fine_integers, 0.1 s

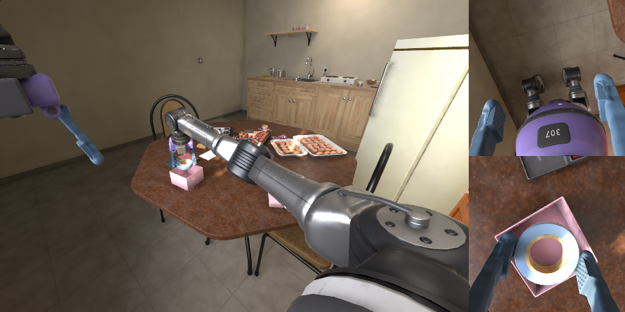R 711 -419 98, 22 -12 -97, -56 -83 -2, 67. L 443 -51 352, 0 0 -100, 0 -100 0, 100. Camera 102 -67 493, 60 -65 -48, -74 -68 0
71111,-41892,9833,29269,-9058,3839,6723,44257,-5073,35166,31413,26,13,10000

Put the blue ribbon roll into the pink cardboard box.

71140,-42000,8284,29220,-9184,3829,5784,44256,-5077,35168,31409,28,11,10000
